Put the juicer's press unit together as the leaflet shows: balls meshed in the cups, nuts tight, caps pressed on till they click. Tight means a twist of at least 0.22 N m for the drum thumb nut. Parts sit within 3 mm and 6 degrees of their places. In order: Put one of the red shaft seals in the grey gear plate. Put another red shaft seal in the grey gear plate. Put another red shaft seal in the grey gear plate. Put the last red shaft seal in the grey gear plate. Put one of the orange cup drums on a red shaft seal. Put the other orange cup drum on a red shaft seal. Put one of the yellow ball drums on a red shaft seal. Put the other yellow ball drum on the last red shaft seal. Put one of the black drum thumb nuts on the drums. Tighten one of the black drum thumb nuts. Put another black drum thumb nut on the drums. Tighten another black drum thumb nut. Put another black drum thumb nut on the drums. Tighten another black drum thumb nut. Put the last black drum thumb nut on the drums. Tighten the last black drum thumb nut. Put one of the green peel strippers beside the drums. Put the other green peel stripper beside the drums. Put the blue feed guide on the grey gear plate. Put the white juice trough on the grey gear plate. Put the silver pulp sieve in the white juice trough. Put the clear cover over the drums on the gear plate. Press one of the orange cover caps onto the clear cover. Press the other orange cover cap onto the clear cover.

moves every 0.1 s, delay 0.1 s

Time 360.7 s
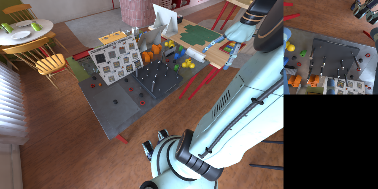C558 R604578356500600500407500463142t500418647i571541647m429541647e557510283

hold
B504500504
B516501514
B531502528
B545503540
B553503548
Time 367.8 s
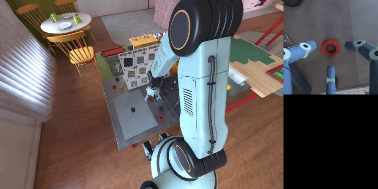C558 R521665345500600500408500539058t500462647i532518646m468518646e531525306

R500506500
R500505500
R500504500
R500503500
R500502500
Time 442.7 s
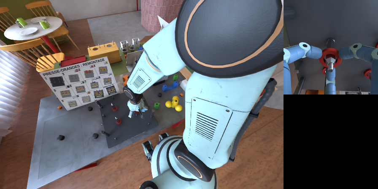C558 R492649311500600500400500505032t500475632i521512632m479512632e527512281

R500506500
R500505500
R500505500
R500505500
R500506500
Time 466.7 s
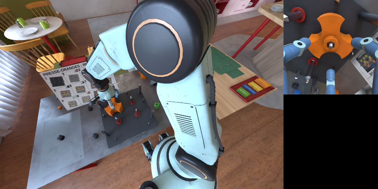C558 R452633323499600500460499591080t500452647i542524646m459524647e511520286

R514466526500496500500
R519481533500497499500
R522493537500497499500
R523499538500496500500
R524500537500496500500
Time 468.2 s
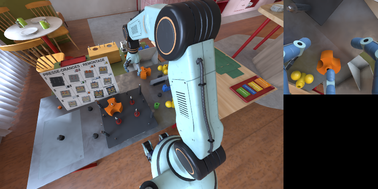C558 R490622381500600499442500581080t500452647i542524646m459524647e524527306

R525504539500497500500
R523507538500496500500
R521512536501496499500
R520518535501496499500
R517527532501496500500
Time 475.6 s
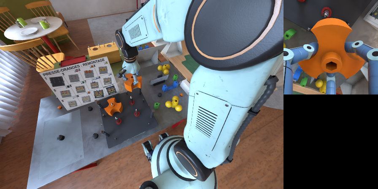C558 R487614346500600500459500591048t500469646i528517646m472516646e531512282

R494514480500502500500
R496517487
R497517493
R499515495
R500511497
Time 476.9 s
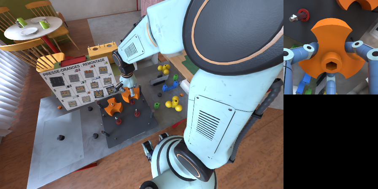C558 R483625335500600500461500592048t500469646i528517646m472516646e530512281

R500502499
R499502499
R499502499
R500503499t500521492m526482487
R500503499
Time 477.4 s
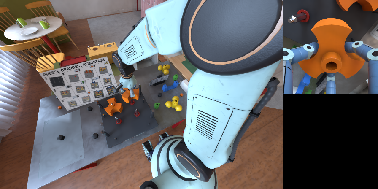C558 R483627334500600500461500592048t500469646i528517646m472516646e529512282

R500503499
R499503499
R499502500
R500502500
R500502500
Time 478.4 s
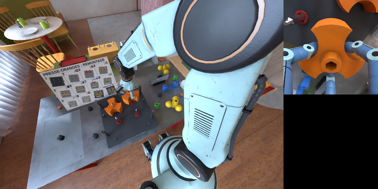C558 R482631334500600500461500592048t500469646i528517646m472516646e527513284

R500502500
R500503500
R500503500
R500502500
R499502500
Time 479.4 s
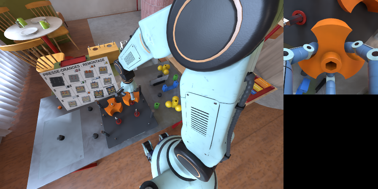C558 R482635334500600500461500592048t500469646i528516646m472516646e526514286

R500505499
R500505499i476483488m527484487
R500505499
R500505499
R500505499
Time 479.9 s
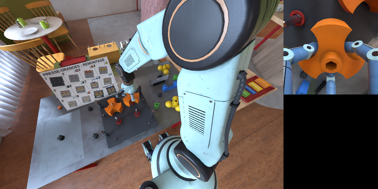C558 R483639334500600500461500592048t500469646i528516646m472516646e524515287

R500505499
R500505499
R500504499
R499504499
R499505499
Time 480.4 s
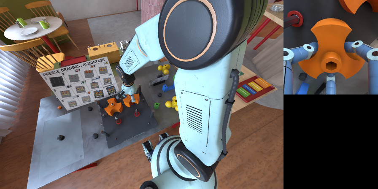C558 R483642334500600500461500592048t500469646i528516646m472516646e523516289

R500505499
R500505499
R500505499
R500505499
R500505499
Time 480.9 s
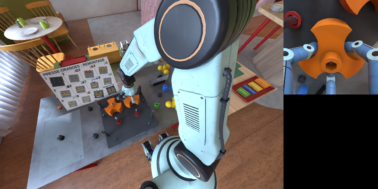C558 R483645334500600500461500592048t500469646i528516646m472516646e522518290

R500505499i475483487m526482486
R500505499
R499505499
R500503500
R500501500
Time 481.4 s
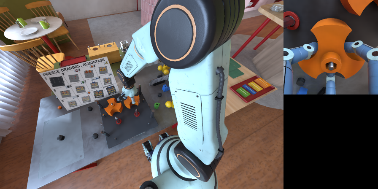C558 R482648334500600500461500592048t500469646i528516646m472516646e521519292

R500501499
R500501499
R500501499
R500501499
R500502499
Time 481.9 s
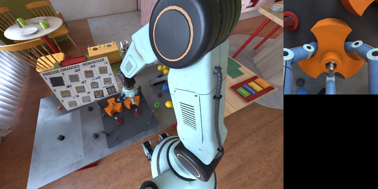C558 R483649334500600500461500592048t500469646i528516646m472516646e520519293

hold
R500501500
R500501500
R500502500
hold
R500499500
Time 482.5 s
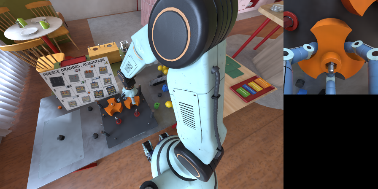C558 R482649334500600500461500592048t500469646i528516646m472516646e520520293

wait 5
R500500500t500519493i479486490m522485490
Rt500508498i491494497m510494497
Rt500499500i501500500m499500500
Rt500497500i502501500m498501500
Rt500496500i504502500m496502500
R500501499t500489500i509505500m491505500
Ri509505500m491506500
R500500500t500493500i506504500m494504500
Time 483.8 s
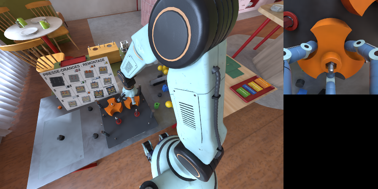C558 R483650334500600500461500592059t500463647i533518646m467518646e520520293

Rt500498500
hold
hold
hold
R500493500
R500485500
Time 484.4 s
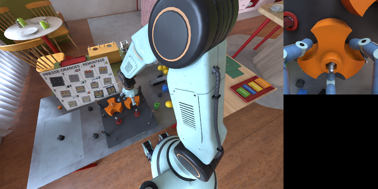C558 R483649334500600500461500592072t500456647i538522646m462522646e520520293

R500477500
R501471500500502500500
R503464501500505500500
R507459502500507500500
R514460502499510500500
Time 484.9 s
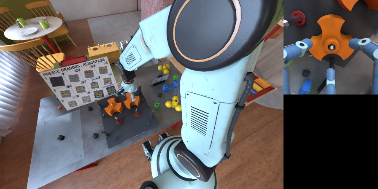C558 R484633334500600500466499594072t500456647i538522646m462522646e526514286

R522466502499511500500
R532480503500511500500
R540494503500510499500
R543501503500509499500
R543503502500509499500
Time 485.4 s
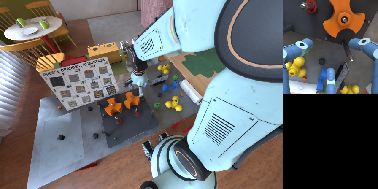C558 R500622336499600500485500599072t500456647i538522646m462522646e537509276

R545503502500509499500
R545503502500509499500
R546502503500509499500
R547502504500508499500
R548502504500509499500
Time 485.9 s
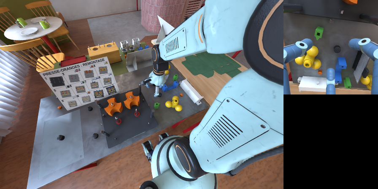C558 R525623337499600500502500600072t500456647i538522646m462522646e542507271

R547503504500509499500
R547503504500509499500
R545504503500509499500
R542509501500510499500
R538516498500511499500
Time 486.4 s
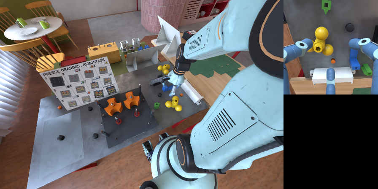C558 R550625338498600500519500598072t500456647i538522646m462522646e544507271

R532527494500511499500
R524534492500510499500
R516535491500509498500
R509531491500508499500
R504523493500505499500
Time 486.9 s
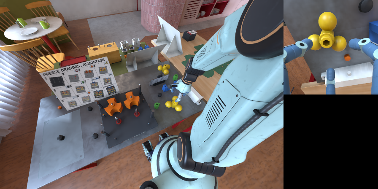C558 R564640334499600500537501593072t500456647i538522646m462522646e547509281

R502516495500503499500
R500508497501502500500
hold
hold
hold
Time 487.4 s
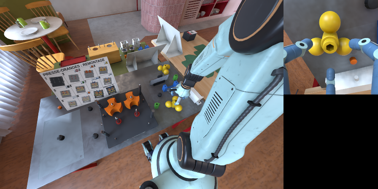C558 R564646332499600500542500591072t500456647i538522646m462522646e549511286

R500503500
R500505499
R500507499
R501510499
R501513500
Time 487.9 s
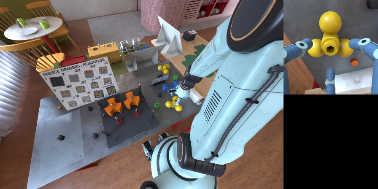C558 R564649332499600500542500591072t500456647i538522646m462522646e549512288

R501515500
R500515500
R499514499
R500513500
R500511500500500499500
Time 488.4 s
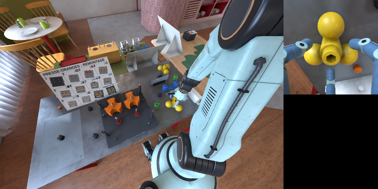C558 R564657332499600500542500591072t500456647i538522646m462522646e551515295

R500509500
R500506500
R500503500
hold
hold
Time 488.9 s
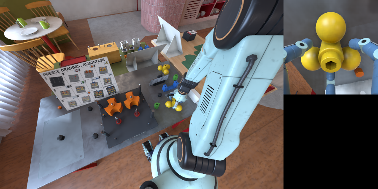C558 R565660332500600500542500591072t500456647i538522646m462522646e551518299

Rt500505500i496498500m504498500
hold
Rt500505500i496498500m504498500
Rt500505500i496498500m504498500
Rt500505500i496498500m504498500
Rt500505500i496498500m504498500
Rt500505500i496498500m504497500
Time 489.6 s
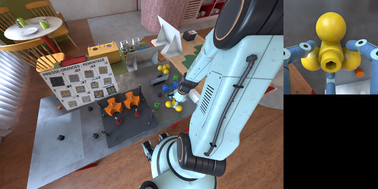C558 R565660332500600500542500591059t500464647i533519646m467519647e551518299

Rt500505500i497498500m504497500
Rt500505500i497498500m504497500
Rt500505500i497498500m504498500
Rt500505500i497498500m504498500
Rt500500499i497498500m504498500
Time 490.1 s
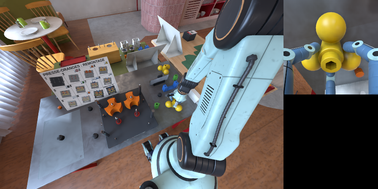C558 R565660332500600500542500591046t500471647i528517646m472516646e551518299

Ri497498500m501499500
Rt500506498i496497499m505497498
Rt500516495i485491494m516491493
Rt500524491i474485487m527485486
Rt500524489i471483484m529483483
Rm528484484
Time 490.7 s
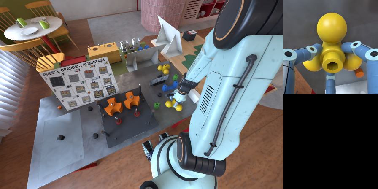C558 R565660332500600500542500591039t500475646i526515646m476514646e551518299

hold
Ri471484484m528485484
Rt500521490
R500499500
R500496500
R500491500
R500485500
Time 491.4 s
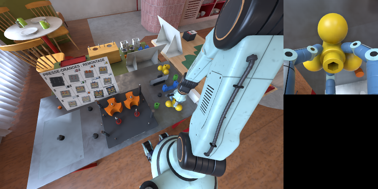C558 R564660332500600500542500591038t500476646i526515646m476513646e551517299

R499480500500499500500i470485484m529486484
R498475501500498500500
R497471503500497500500
R496467504499495500500
R496464505499494500500
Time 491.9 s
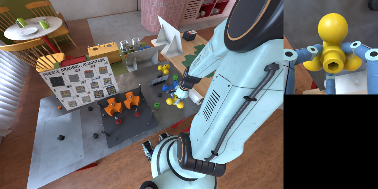C558 R564648333500600501539499592038t500476646i526515646m476514646e549512288

R495460505500493500500
R493455506500493501500i470485483m530487484
R489454505500492501500
R484457504500491500500
R475465501500491500500
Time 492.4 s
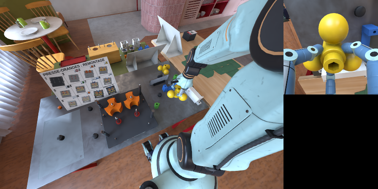C558 R560625335500600500526500596038t500477645i525515646m476514646e545507270

R465473498499490500500
R458483495499491500500
R455492493500492500500m530488484
R453498491500492501500
R453501490500492501500
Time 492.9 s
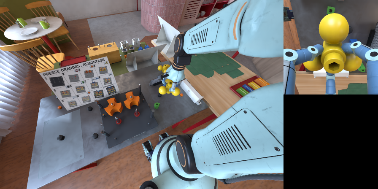C558 R541613334501600500510500600038t500477645i525516646m476514646e544505260

R454501489500493501500i469485483m531489484
R455501487499493501500
R455501485499492502500
R455502484500492502500
R456502483500492501500
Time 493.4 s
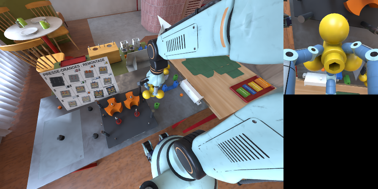C558 R516613327501600500495500600037t500478645i526516646m476514646e546505260

R456502481500492501500
R456502479499493501500t500518492m531489484
R457501478499493501500
R459501476500492501500
R460501474500492501500i470486484
